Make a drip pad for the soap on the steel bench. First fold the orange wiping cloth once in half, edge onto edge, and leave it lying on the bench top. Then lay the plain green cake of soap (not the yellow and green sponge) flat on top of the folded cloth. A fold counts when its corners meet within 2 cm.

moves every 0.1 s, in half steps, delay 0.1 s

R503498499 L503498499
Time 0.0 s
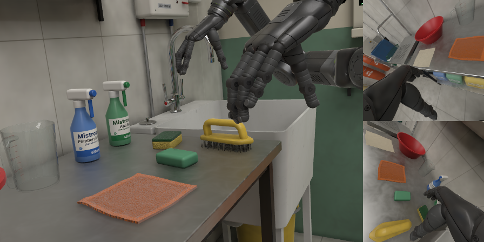C513 R510520494500600500404500473096t515488623i521606624m504606625r487607622l472604602e579527529 L527526372500600500596500527096t515512623i521394624m504394625r487393622l472396602e574487303

Lm500502500
Li498500500m500519499r500511501l500502501
Li496500500m500544485r500542494l502524507
Li495500500m501556462r502564467l506554496
Lm502543456r503553447l507562468
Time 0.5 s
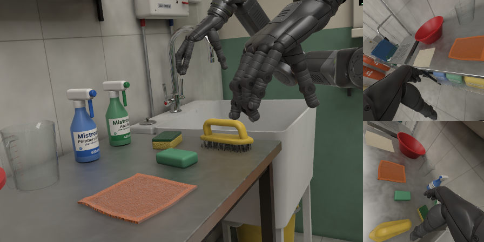C513 R510520494500600499404500473096t515488623i521606624m504606625r487607622l472604602e579527529 L527526373500600500596500527087t515512623i518395624m504426618r487420621l473409608e574487303

Li498500500m502520467r502525452l504540454
Lm501505486l502513464
Lm501501493r500500493
Li499501500m500500495r500500498l501499493
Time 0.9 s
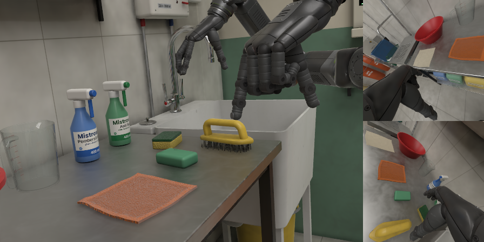C513 R510520494500600499404500473096t515488623i521606624m504606625r487607622l472604602e579527529 L527526373500600500596500527072t515512623i516395624m506457579r490460568l478461564e574487303

R493500490497494501500t500506501i500494501m500494500r500494500l500496502 L496502505505494504500t500494501i499506501
R480506477494486499500t500511501i500489501m500488500r500488500l500491504 L487506514510486507500t500489501i500511501
R463516461492478498500t500511501i500488501m500488500r500488500 L472516527515480511500t500488501i500514501
R449522448490476498500t500512500i500488500m500488500r500488500 L460522539517478512500t500487500i500514500
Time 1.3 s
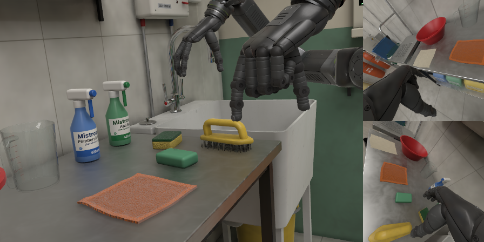C513 R508521491501600497405500467087t515496624i521597626m504598625r488598622l472598605e579526529 L525527375497600504594501533059t515504624i515404625m506457574r490460567l479461559e573487304

R442526440489476499500t500512500i500489500m500488500r500488500l501495503 L454526547516478514500t500487500i500513500
R439528437487476499500t500512500i500489500m500488500r500488500l501491503 L453526549517478512500t500487500i500512500
R440530435487476500500t500513500i500489500m500488500r500488500l501486503 L454526547517478512500t500486500i500511500
R440530435488476501500t500506500i500493500r500493500l500488501 L454528547516476514500i500505500e471514553
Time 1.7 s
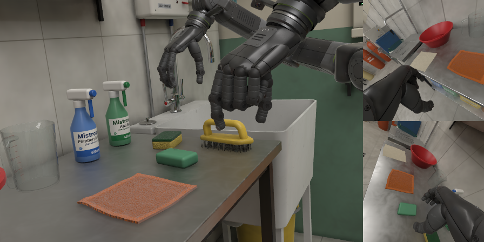C513 R496527479504599490412499452059t515510624i521583626m504584625r488584622l473590609e578514528 L515533384488598514588504547036t515489624i515420625m506457574r490460567l479461559e567490312

R440532435488476501500t500507500m500498500r500495500l500492500 L454530547516476514500t500497500i500504500
R439532437487476499500t500499500i500498500m500498500l499500500 L456530548516476514500t500498500
R439534437487476499500t500503500i500496500m500496500r500497500l500497500 L457532546517478512500t500501500
R439534437489476499500i500498500m500499500 L456534548516478514500t500494499i500507499m500500499r500500498l500500499
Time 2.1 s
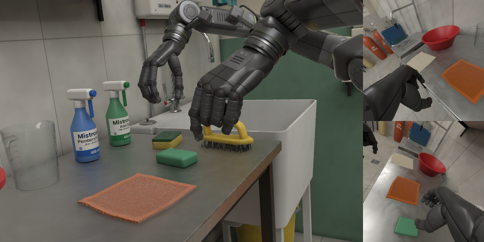C513 R484533467507598483421495438047t515516624i521577626m504578625r488577622l472581609e571501521 L505539394477595521579506561027t515483624i515425625m506457574r490460567l479461559e562494322

R441536436488476501500t501514498i500493499m500497499r500498500 L457534546516478514500t500498500i500501500m500500501r500500499l500501500
R443538437487476500500t500502500i500499500m500498500 L459534547518478515500t500495500i500504500m500499500
R445544437489478499500t500504500i500496500m500497500 L458538544517478512500t500501501i500497501m500500501r500500501e478552558
R446546440491482500500t499495501i500502501m500499501 L459540543515482511500t500501500e480556559
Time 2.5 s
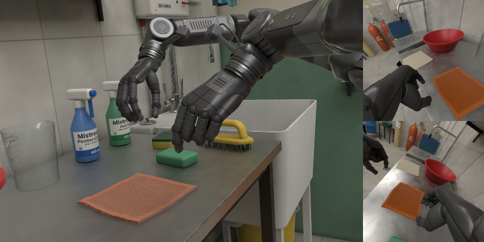C513 R472541455511597477432491427036t516523624i521573625m504575625r488575622l473577609e556497511 L496546404465590527568505573022t515479624i515428625m506456574r490460565l478461559e557501334

R449548439493488501500i500501500 L460542543509488509500i500498500e484556559
R452554441496494500500 L461546542e488556560
R459560446t500499500 L465550539e491558558
R465566451 L467556533e495560550
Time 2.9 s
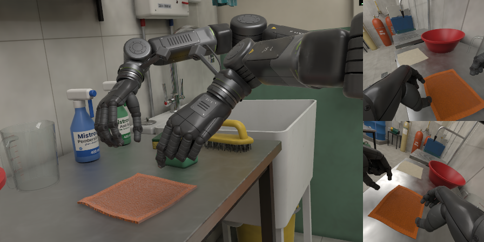C513 R461552443514596475438488422040t515519625i521574625m504574626r488575622l473577609e543501499 L487555413459587529562503578024t515480624i515426625m506457574r490460566l478461559e553511345

R479564464 L478552523e497560536
R491552476 L487544514e498550528
R499530488 L496524505e500528515
hold
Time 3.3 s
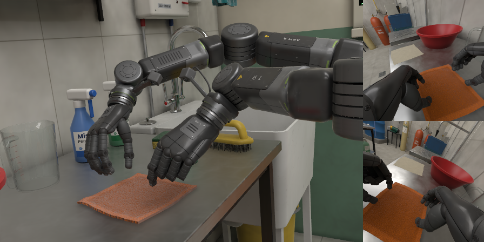C513 R457564437514596475438488422040t515519625i521574625m504574626r488575622l473577609e536507492 L482565417459587529562504578024t515480624i515426625m506457574r490460566l478461559e553522352

L503500499
hold
hold
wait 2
R505496498 L505496498
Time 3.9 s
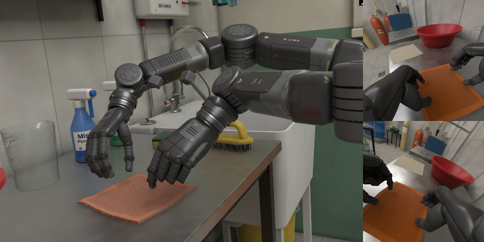C513 R457565437513596475438488422040t515519625i521574625m504574626r488575622l473577609e536508492 L482566418459587529563504578024t515480624i515426625m506457574r490460566l478461559e553524352

R505494498 L506494496
hold
hold
L503498499
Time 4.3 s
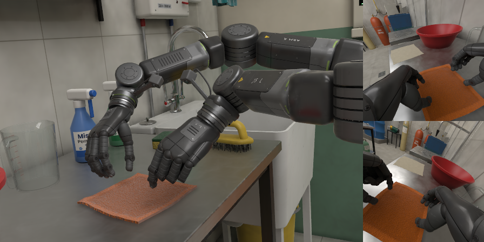C513 R457565437513596475438488422040t515519625i521574625m504574626r488575622l473577609e536507492 L482566417459586529563504578024t515480624i515426625m506457574r490460566l478461559e553523352

hold
R503500499 L503500499
R502512496 L500512496
R501526494 L498526495
R501530494 L498532495
R500526496 L502526496e501528503
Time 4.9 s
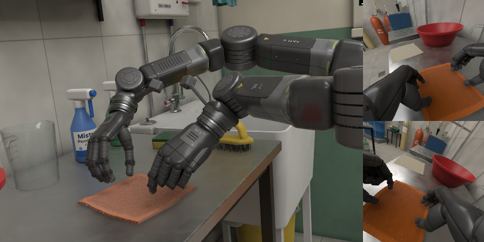C513 R457568436513596475438488422040t515519625i521574625m504574626r488575622l473577609e535509492 L482569417459586529563504578024t515480624i515426625m506457574r490460566l478461559e553525352

R501516498 L503518497e501528503
R503510499 L503510499e501524507
L503504499
L503500499
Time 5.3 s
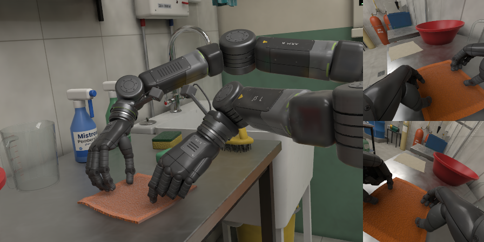C513 R456572436513596475438488422040t515519624i521574625m504574626r488575622l473577609e535511491 L482573417459587529563504578024t515480624i515426625m506457574r490460566l478461559e553530352

hold
R503498499
hold
R503500499 L503500499
R503502499 L503502499
R503504499 L503504499
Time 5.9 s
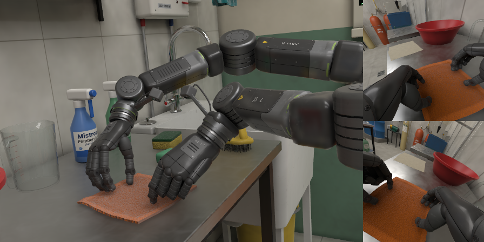C513 R456572436513596475438488422040t515520624i521574625m504574626r488575622l473577609e534511491 L482574417459586529563504578024t516480624i515426625m506457574r490460566l478461559e553530352

Lt499501500
hold
Lt498501501
hold
Rt500502500i500497500m500497499r500497500l500497500 Lt499499501i500503500
R503502499499500502500t500505499r500493500l500493500 Lt499496499i500505499
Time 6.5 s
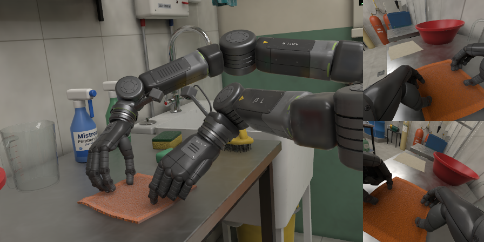C513 R456573436513596475438488422039t515520624i521574625m504574626r488575622l473577609e534512491 L482574417459586529563503578024t516480625i515426625m506457574r490460566l478461559e553531352

R504502500497500503500t500511498i500494499m500496499l500493500 Lt500489498i501511498m500500497r500499498l501499498
R504500500496500505500t501517496i500492498m500496499r500495500l500495500 L501504498t500482496i501517496r500500497
R503500499496500505500t501516497i500492498m500495499r500497500l500497500 L501502498497500501500t500484496i502515497m500500497l501499497
R503498497496500505500i500494499r500497500l500497500 Lt499488497i501511498m500500497r500500497
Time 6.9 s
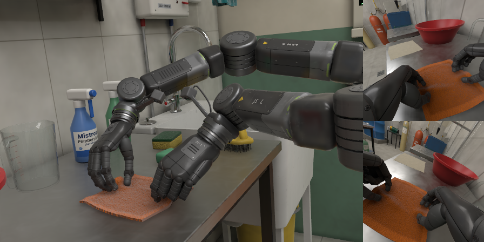C513 R457573436511596473438486423021t516532622i521566624m504569625r488568622l473570609e535512492 L482574417459586529563503578005t517468622i516439623m506457572r490460564l479461558e553531352

Rt500506499i500496500m500496500r500496500l500496500 Lt499492498i501507498m500500497r500500497l501500498
R504496500497500503500t500504499i500496500m500496500r500496500l500496500 Lm500500497r500500497l500500498
R503496499497500501500m500496500r500496500l500496500 Lt499495499i500504499m500500497r500500497l500500498
R503498499t500502500i500497500m500497500r500496500l500496500 Lt499498500i500502500m500500497l500500498
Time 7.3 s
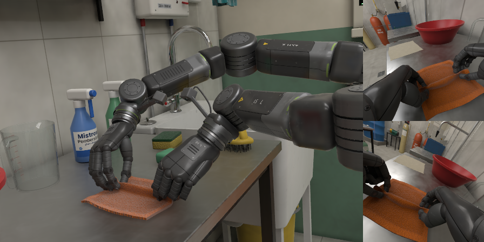C513 R457573436510595471439482423007t517540620i521561624m504564624r488564622l472566609e536513494 L482574417459587528563504578000t517462621i517444622m506457568r490460561l479460555e553531352

Rt500502500m500497500r500496500 Lt499497500i500503500m500500497r500499497l500499498
Rt500504499i500496499m500497499l500497500 Lt500494499i501507499m500500497l500499498
Rt500505499m500497499r500497500 Lt500492498i501509498m500499498r500499498l500499498
Rt500505499i500495499m500497500r500497500l500498500 Lt500490497i501510497m500499498r500499498
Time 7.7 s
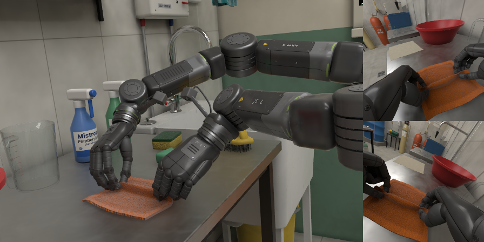C513 R457573436510595470439482423004t517541621i521559624m504561624r488560622l472562609e536513494 L482574417459587528563504578000t517462622i516444624m506457565r490459558l478459553e553531352

Rt500505499m500498500 Lt500489497i502511496l500499499
Rt500506498m500498500l500498500 Lt500488496i502511496m500499499r500499499
Rt500507498i499494498m500497499r500497500l500498500 Lr499498499
Rl500498500 Lt500488496i502512496
Ri499493498
Ri500493498l500499500 Li502512495
Rm500497500 Lt500487496i501513495
Rt500507498r500498499l500499500
Rt500508497 Li502513495
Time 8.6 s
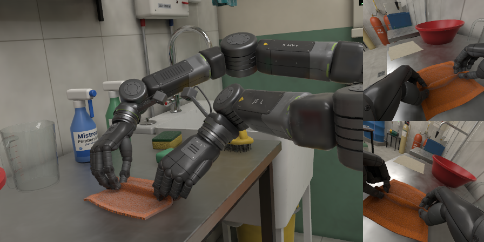C513 R457573436510595470439482423001t517542622i521559625m504558624r488556622l472558609e536513494 L482574417459587528563504578000t516462623i516444624m506455563r490457556l478458551e553531352

Ri500492498m500497499l500498500
Rt500509497r500498500 Lt501487495
R503494499 L503496499
R503484499i499491497m500496499r500498500 L503486499
R506470501r500498500l501499500 L504472500
R512454503t500510496 L512454503
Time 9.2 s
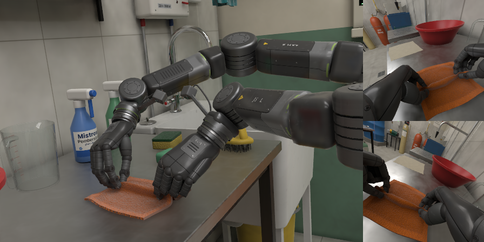C513 R456572436510595471439482423000t517542622i521558625m504557625r488554622l472556609e536513494 L482573417459587528563504578000t516461623i516444624m506455563r490457556l478458551e553531352

R524442509 L525444507
R539436516r500499500l500499500 L539438516
R550436521 L550440521
R555442525 L555442525e502462514
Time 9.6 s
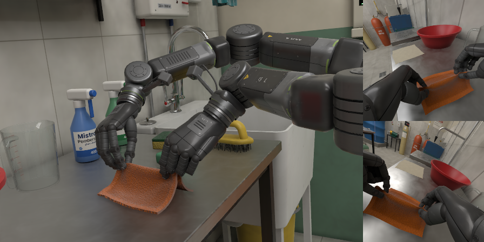C513 R462561439510595470439482423000t517542622i521558625m504556625r488552622l473554609e540507498 L487562419459587528563504578000t516461623i516444624m506455563r490457556l478458551e553526352

R546450519501500498500 L548450520e503454512
R533462511503500497500 L531462510e503458508
R512478497506500496500 L512480497e502476501
R499498488507500494500 L497498488503500499500e499494497
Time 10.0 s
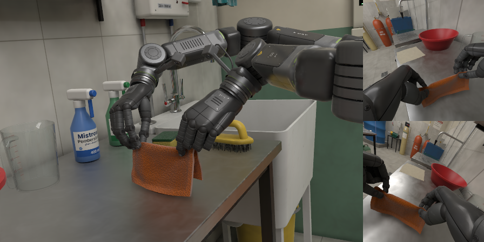C513 R470552442510595472438484423000t517542622i521558625m504556625r488552622l472554609e548503505 L495554423459587528563505578000t516461623i516444624m506455563r490457556l478458551e553518353

R489514480508500493500 L489514482
R484528477510500492500 L486528478503500497500
R482534472512500492500i500490497 L483536475
R479538468512500492500 L481540469503500497500
